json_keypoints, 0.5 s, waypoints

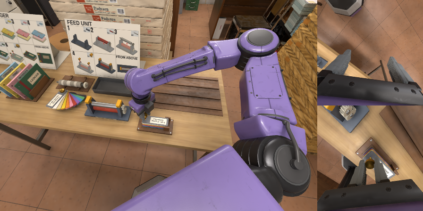R 412 -116 92, 0 0 -100, 37 -93 0, 24. L 371 416 254, 0 0 -100, 0 100 0, 94. Base. Head -27 56. Camera 113 -32 616, 50 -25 -83, -45 -89 0
{"right": {"points": [412.4, -116.1, 212.3, 404.3, -95.6, 92.4, 420.4, -136.1, 92.3]}, "left": {"points": [371.0, 415.8, 373.6, 371.1, 472.8, 253.6, 371.1, 358.8, 253.6]}, "base": [0.0, 0.0, 0.000], "head": [-0.471, 0.979]}

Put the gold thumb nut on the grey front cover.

{"right": {"points": [412.7, -116.1, 203.0, 399.3, -102.3, 83.0, 425.7, -129.6, 82.9]}, "left": {"points": [371.1, 416.0, 373.3, 371.2, 473.0, 253.3, 371.1, 359.0, 253.3]}, "base": [0.1, 0.0, 0.000]}
